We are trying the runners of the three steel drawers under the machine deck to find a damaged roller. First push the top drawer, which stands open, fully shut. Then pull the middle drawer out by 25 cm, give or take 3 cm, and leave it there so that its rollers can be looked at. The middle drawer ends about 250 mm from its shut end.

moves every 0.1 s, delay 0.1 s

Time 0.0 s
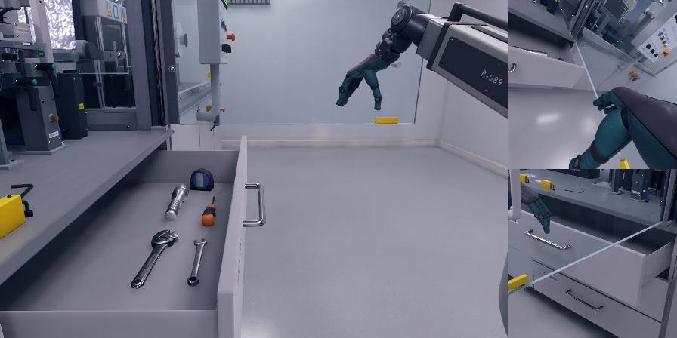C517 R573524494500600500428500570093t515490622i521603619m504605623r487605619l472601598e602484455

hold
R494504499500498500500t500504500i500497501m500496500r500496500l500498501
R486511496500494500500t500507500i500494502m500493500r500493500l500495503
R476520493500490500500t500510500i500491503m500490500r500490500l500493504
R467527491500487500500t500511500i500490503m500489500r500490500l500494503
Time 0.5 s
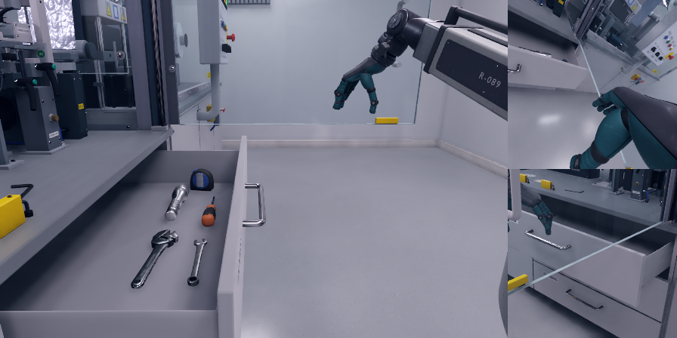C517 R569528492500600500424500565090t515495622i521599620m504600623r488600620l472598600e600485455

R461531489500485500500t500511500i500489502m500489500r500489500l501493503
R460533487500484500500t500505500i500499500m500499500r500495500
R460534486500484501500t501513500i500494501m500497500r500495500l500495502
R461534486500485501500t500498500r500500499l500499500
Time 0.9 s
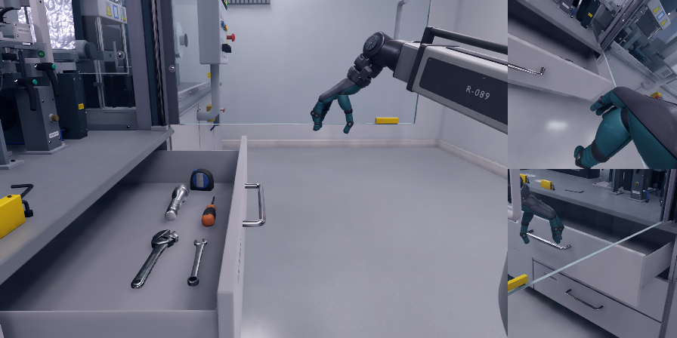C517 R552542487501600500411500546070t515506622i521590622m504591623r488589620l472591604e589496455

R461535485500485500500t500500499m500495500r500497500l500498501
R462536486500485500500t500499500m500495500r500497500l500497501
R462536486499485501500t500502500l500499500
R462535486500486501500l500498501
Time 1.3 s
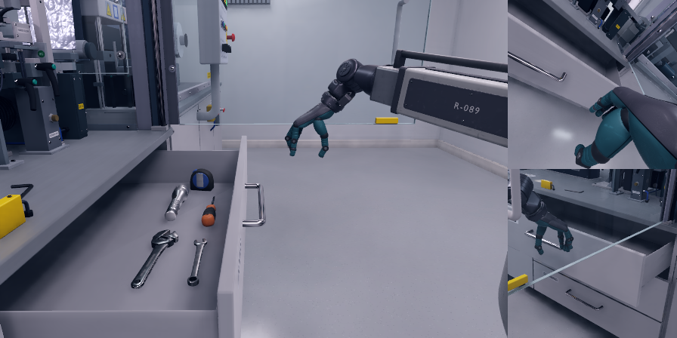C517 R535558480501600500403501524063t515508622i521585623m504586623r488586620l472588605e576508455

R461534488500486501500t500515498i500493500m500495499
R460533490500486501500t499500500i500502500m500500499l500503499
R463526493500489501500t500502500i500502500m500499500l501500500
R469514496500493501500t500493501i500503500m500502501l500499500
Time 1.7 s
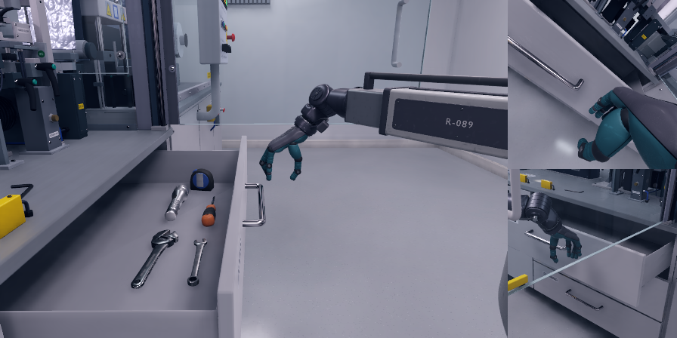C517 R518572475501600500400500504054t515515622i521584623m504583622r488585620l472588605e562521457

R473505498
R473501500500499500500t500497500m500501500
R468500500
R460501500m500507500
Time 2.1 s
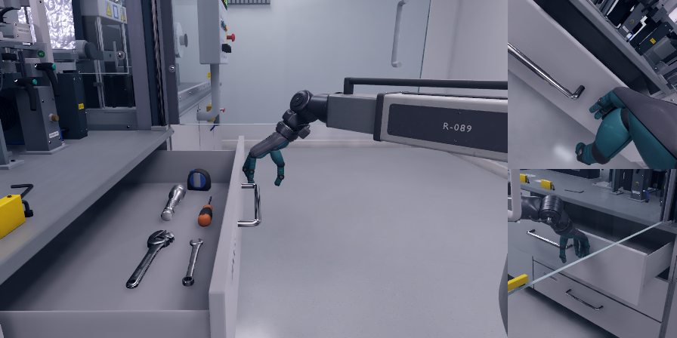C517 R506574474500600500400500499057t515510622i521585623m504579623r488585620l472586605e551524459

R453500499m500508500
R449499499m500508500
R447500499m500509499
R447500499
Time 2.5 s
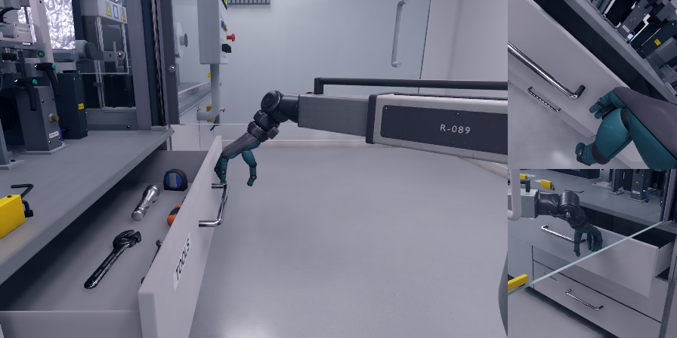C517 R486575474500600500400500499059t515510622i521585623m504582623r488585620l472586605e534524460

R448500500m500509499
R448499501m500507499
R452499501m500506499
R459499501
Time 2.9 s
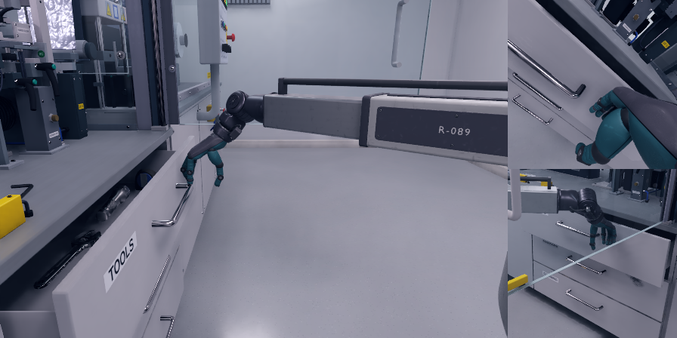C517 R464575474501600500400501499061t515510622i521585623m504586623r488585620l472586605e513524461

R468498500
R477498500
R483499500m500502500
R486500500m500501500
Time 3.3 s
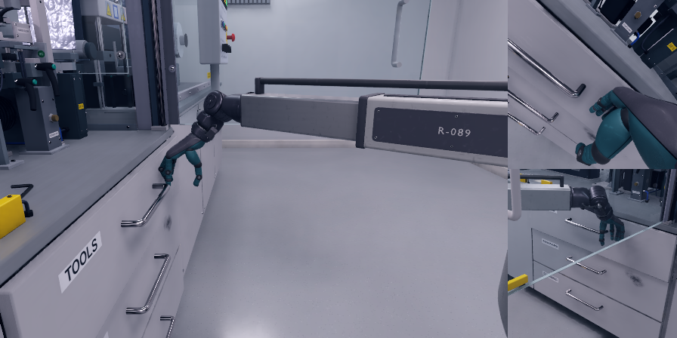C517 R451575474501600500400501499062t515510622i521585623m504588622r488585620l472586605e499524462

R490500500
Rm500499500
hold
hold
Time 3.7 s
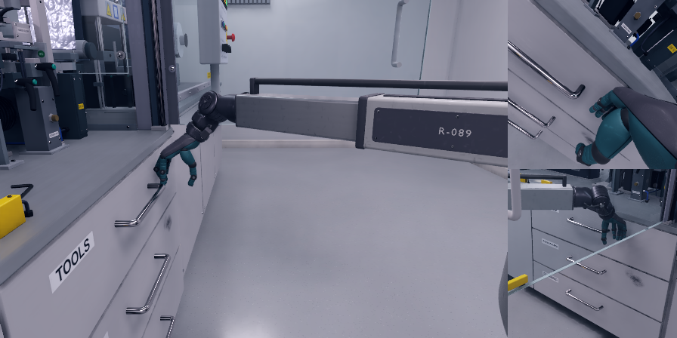C517 R448575474499600500400499499060t515510622i521585623m504584623r488585620l472586605e496524462

R507508498499500502500t500502500i500502500m500499500r500498500l500504499
R516517495499500505500t500506500i500499500m500495500r500495500l500501500
R521525487500500508500t500509500i500495500m500494500l500497501
R521531477500500510500t500504500i500491500m500495500r500495500l501492502
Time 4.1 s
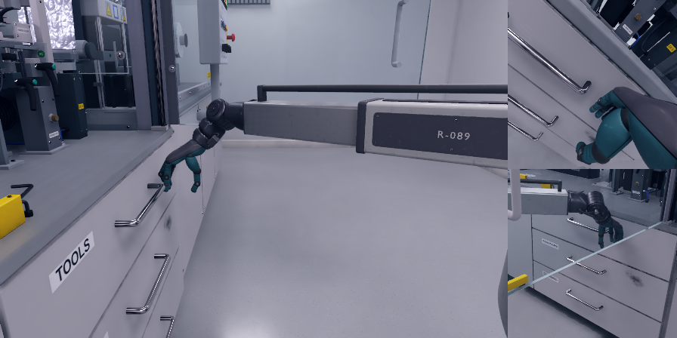C517 R452580472494600500400494499056t515513622i521585623m504582623r488582620l472588605e501528461

R515533467500500510500i500492500m500495500r500495500l501490502
R507533460500500509500r500495500
R502530458499500508500i500501500l500499500
R498527458499500507500t500502500i500499500l500499500
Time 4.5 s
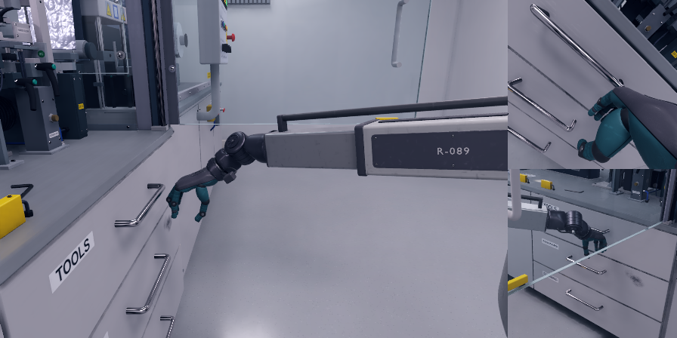C517 R457594456479598500402479499045t515516622i521576623m504576623r488577620l473578607e513545447

R493528458500500507500t500503500
R487529459500500506500t500500499i500497500
R480527462499500505500t500503500i500499500
R477524468499500504500
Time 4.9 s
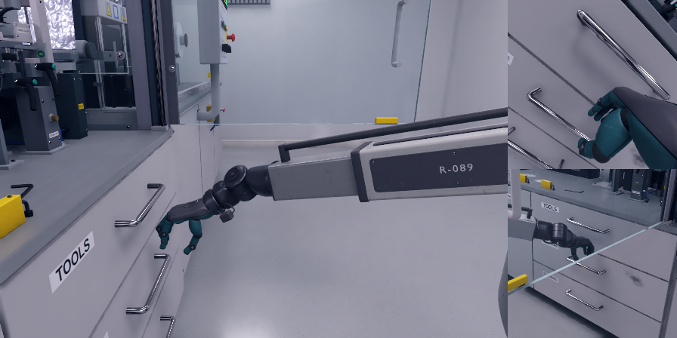C517 R452606438470595500405470499043t515517622i521575623m504575623r488576620l473578607e515559431

R481526478500500503500
R487529488500500502500
R494529494
R499527498t500502500i500494500m500498500r500498500l500492501
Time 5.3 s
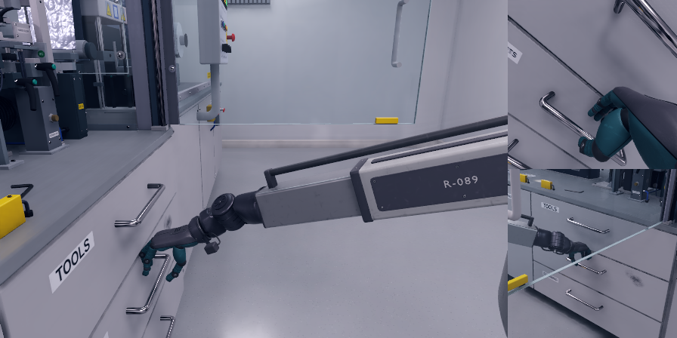C517 R444619429466594500406466500040t515520622i521575623m504575623r488576620l473578607e509571422

R500523500t500505500i500490500m500496500r500494500l500488501
R500519500t500508500i500490500m500492500r500491500
R500510500t500510500i500491499m500490500r500489500l500493500
Rt500511500i500497500m500489500r500494500l500499500
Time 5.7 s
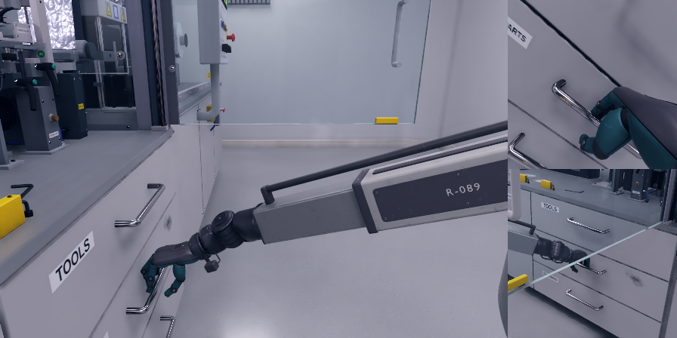C517 R444628428466594500406466500028t515525622i521567623m504569623r488569620l472568608e508580422

R502501501t500504498i500493499m500501500r500495500
Rt501511495i499488498m500502499l500499500
Rt502519490i499482496m500500498
R505500501t503520490i499482495m500496497
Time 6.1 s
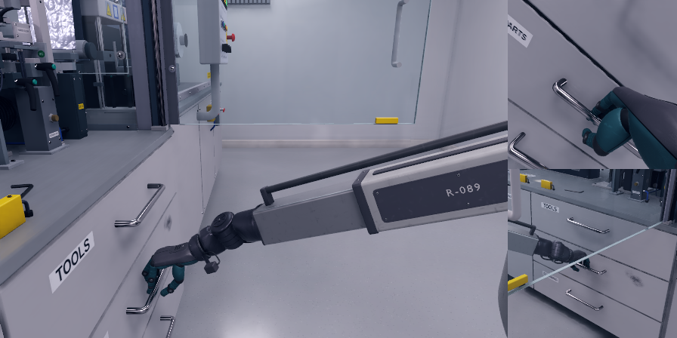C517 R444628428466594500406466500014t516536619i521564623m504566622r488562620l472567608e508580422

R511501501t502516493i499480494m500493498r500498500l500498500
R518501501t501508497i499479493r500495500
R524500501t500506498i499477493l501497500
R531500501i499479493r500495498l501497500
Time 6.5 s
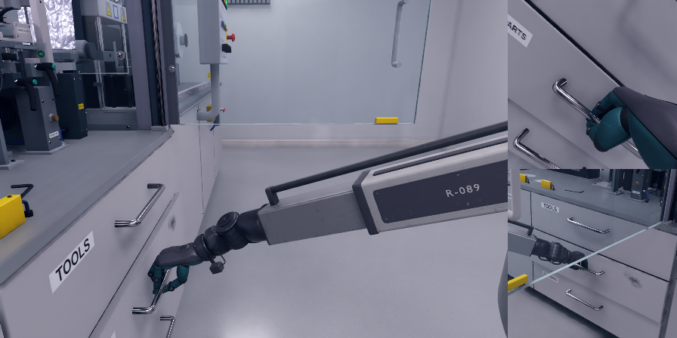C517 R448628428466594500406466500000t517548615i521561622m504559620r488560620l472566608e511580422

R538500501t501510495m500497500r500495498l500498500
R545500500t501511495i499485495m500496500l500498500
R549500500t501508497i499487496m500498500r501500500l500498500
R552500501i499486495l500498500
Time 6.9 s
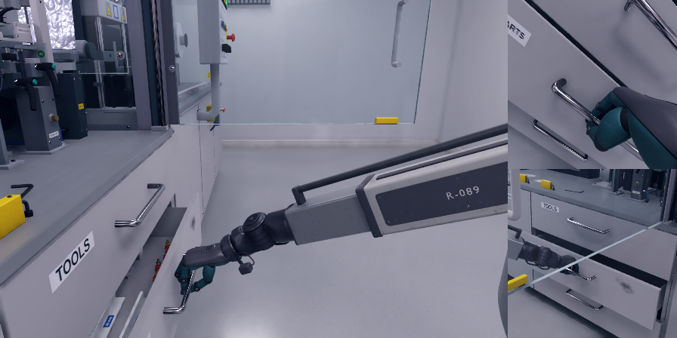C517 R465628428466594500406466500000t516548616i521558622m504556620r487556618l473564608e525580421

R554500502t501503499i499488496m500501501r500501500l500498500
R553501502t501499500i500491497m500503501l500498500
R550501502t500495502i500494498r499501500
R545500501t500495502m500503501l500497500
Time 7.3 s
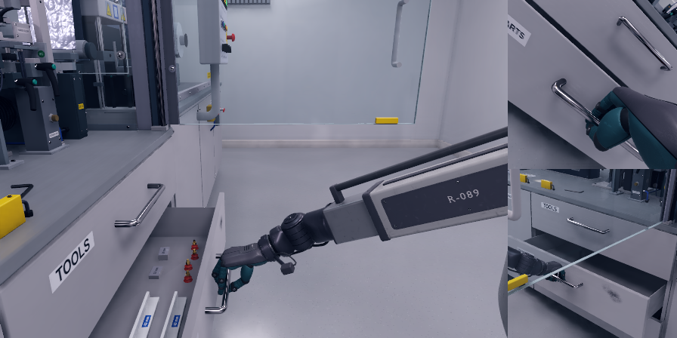C517 R487629429465594500406465500000t516547617i521557622m504557621r488556618l473563608e546579420

R540500501t500498502i500492498m500501501l500496500
R532500501t501505498i500490497m500499500l500496500
R523499501t501509496i499488496m500498499l500495499
R513500501t499491504i500505501m500503502r500503501l500502500
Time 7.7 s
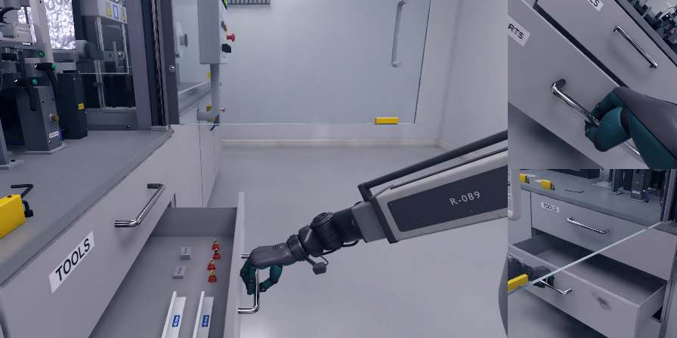C517 R503628429465594500406465500000t516545618i522555621m504557621r487557619l472560608e561578419

R505500501i499507501l500503500
Ri500507502m500505503l500504500
Ri500503501m500501501
Rt500498500r500501500
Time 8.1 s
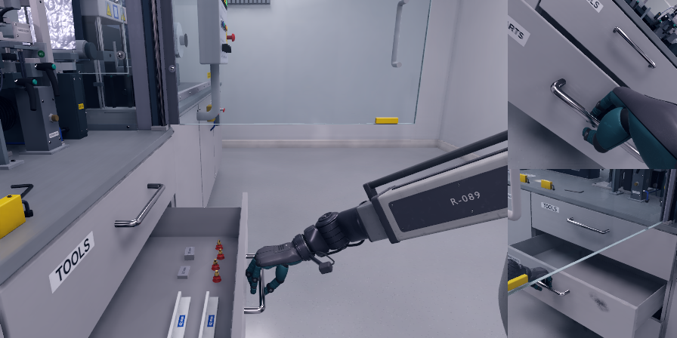C517 R505628429466594500406466500011t515536622i521562623m504561624r487560619l472563608e564577419

R501499500t500495500i500502500m500503499r500505500l500504500
R502499500t500492500i500506500m500507499r500508500l500507500
R503499500t500490500i500509500m500510499r500510500l500509500
R503499501t500489500i500511500m500512500r500511500l501508500
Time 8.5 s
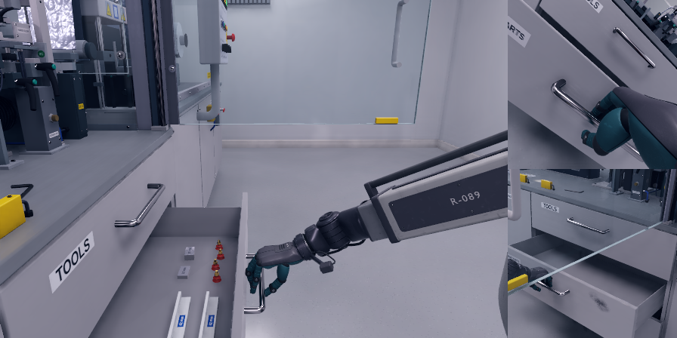C517 R506628429466594500406466500020t515530622i521565623m504564623r487566619l473568608e564577419

R502499501m500513500r500508500l500506500
R502498500t500495500m500512500l500505500
R502492502500498500500m500510500
R500483505500496500500m500508500
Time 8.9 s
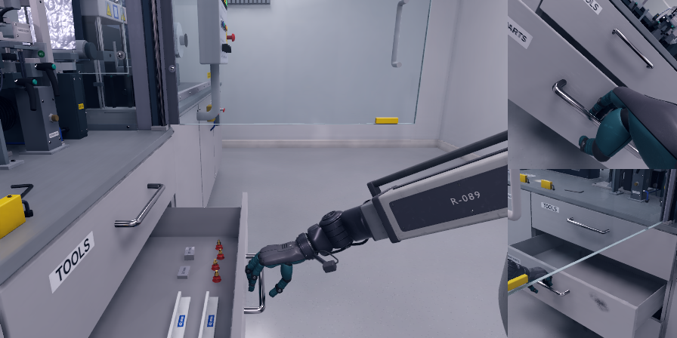C517 R507627429465594500406465499039t515521622i521575623m504575622r487575620l473576607e565577418

R502476509500494499500
R506471513500493499500
R514470517500491500500t500496500i500504500m500504500r500504500l500504499
R524470522500488500500t500493500i500507500r500507500l500507499
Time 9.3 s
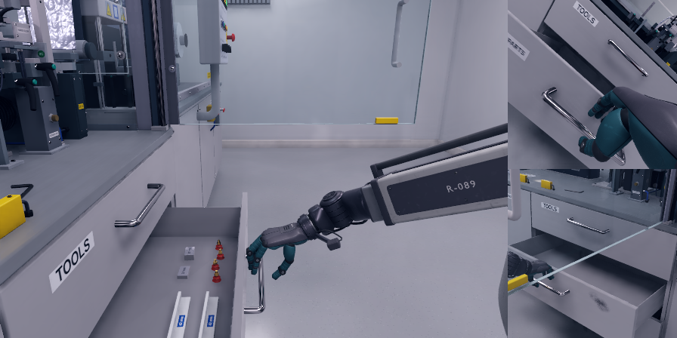C517 R509616433466594497407466490043t515520622i521575623m504581622r487575620l473577607e567568424

R529471524499487500500t500490500i500510500m500504500r500510500l500509498
R529472523499488500500t500488500i500511500m500507501r500511500l500509498
R525477520500490499500t500488500i500511499m500509500r500511500l500508497
R518484514500492499500m500507500l499507498
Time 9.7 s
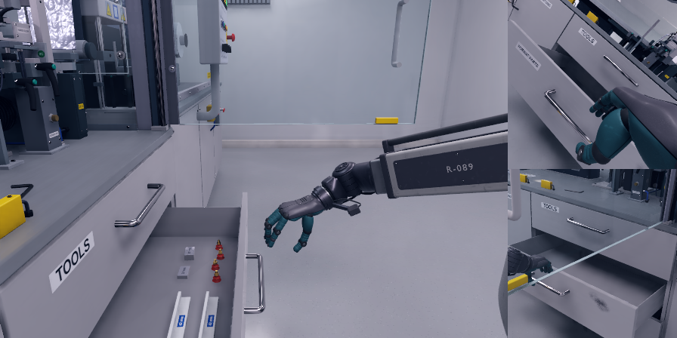C517 R522603442467594491410465473064t515509622i521587623m504587623r487587620l473587605e574558437

R511490508
hold
hold
hold
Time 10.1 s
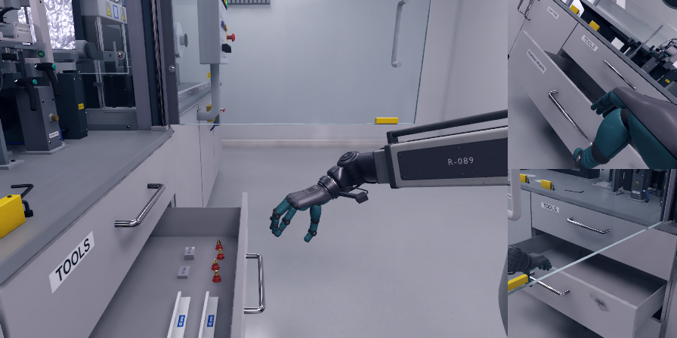C517 R526599445468594489411466469075t515503622i521592622m504592623r487593620l472593603e578554443

hold
R500500501
hold
hold
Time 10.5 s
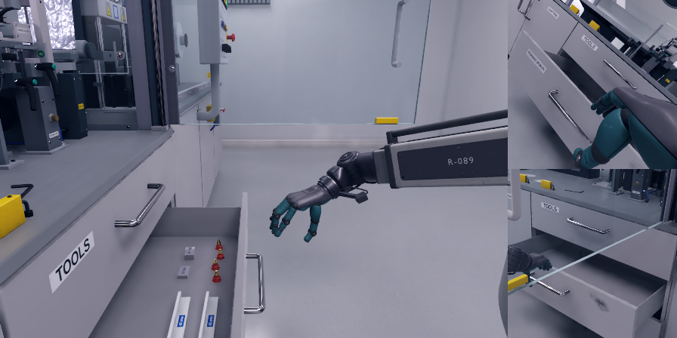C517 R526599445468594489411466469075t515503622i521592622m504592623r487593620l472593603e577554443

hold
hold
hold
hold
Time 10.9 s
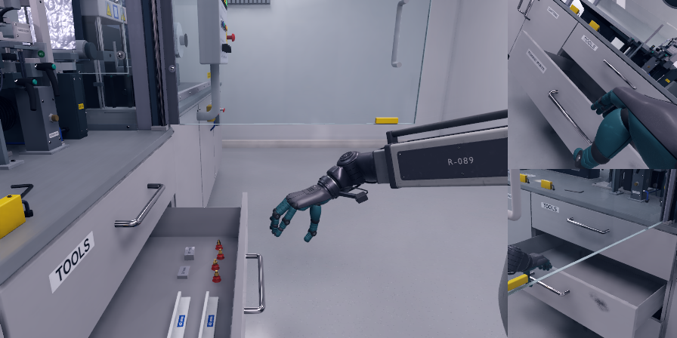C517 R526599445468594489411466469075t515503622i521592622m504592623r487593620l472593603e577554443

done
